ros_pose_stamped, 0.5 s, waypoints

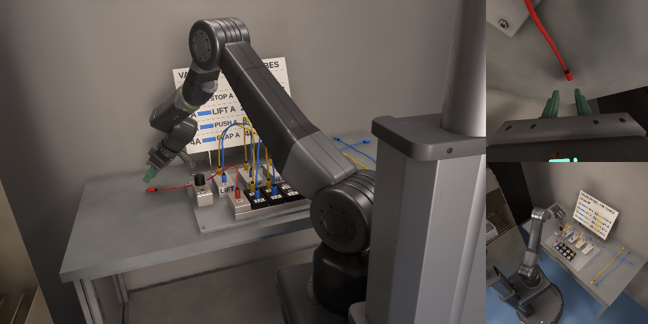R 648 443 54, 27 60 -76, -91 41 0, 30. Base. Camera -451 244 523, 92 -9 -38, -13 -99 -7
pose: {position: {x: 0.6484, y: 0.4433, z: 0.0545}, orientation: {x: -0.509, y: 0.787, z: 0.189, w: 0.293}}
gripper: {position: 0.0295}
base: {forward: 0.0000, left: 0.0000, turn_left: 0.000}

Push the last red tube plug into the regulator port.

pose: {position: {x: 0.6435, y: 0.4414, z: 0.0495}, orientation: {x: -0.514, y: 0.781, z: 0.196, w: 0.295}}
base: {forward: 0.0000, left: -0.0001, turn_left: 0.000}
